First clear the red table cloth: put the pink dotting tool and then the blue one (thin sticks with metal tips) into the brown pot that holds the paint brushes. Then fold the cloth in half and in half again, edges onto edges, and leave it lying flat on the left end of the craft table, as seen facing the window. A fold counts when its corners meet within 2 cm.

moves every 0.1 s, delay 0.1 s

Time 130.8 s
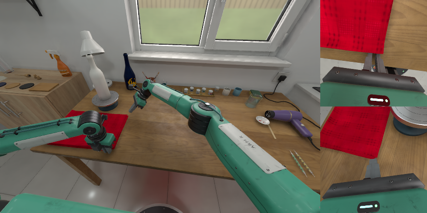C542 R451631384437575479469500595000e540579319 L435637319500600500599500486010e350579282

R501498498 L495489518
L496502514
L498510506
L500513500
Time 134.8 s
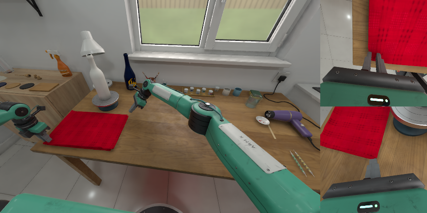C542 R452631384437575479470500595000e541579320 L349638334501600500599499485013e339555246

hold
hold
hold
hold
R511490498500503499510e519491506 L501493499500500501505
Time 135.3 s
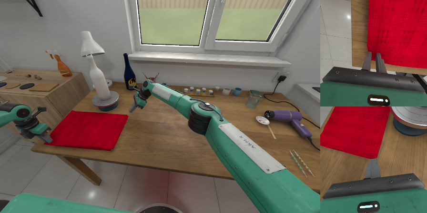C542 R451631384437575479470500595000e540579320 L348639334501600500599499485014e339555246

R522479497500507497513e543484510 L502483499500500501515
R534471495499510494500e552477509 L506466499
R541467492499511493508e554471506 L509455499500500500510
R545468491499512493500e552468503 L516455500
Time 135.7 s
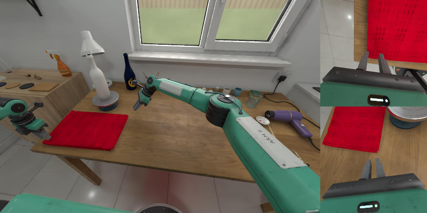C542 R462623382440579486481503598021e557572323 L350629334500600500599500486038e339554244

R546471490498512493508e548468498 L524459501500500500509e500504503
R547474488498512493500e546468494 L531464502
R549478487498512492507e543470491 L536467502500500500509
R551481486498512492500e543472487 L538468503
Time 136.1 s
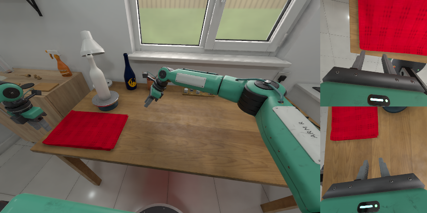C542 R485610377448585497503506600036e586554321 L363611335500600500599500485057e339555245

R551482485498511493508e540472485 L538469503500500500509
R551482485498511493500 L538469503
R551482485498512492508 L537469502500500500509
R552483484498512492500e533475479 L538469502
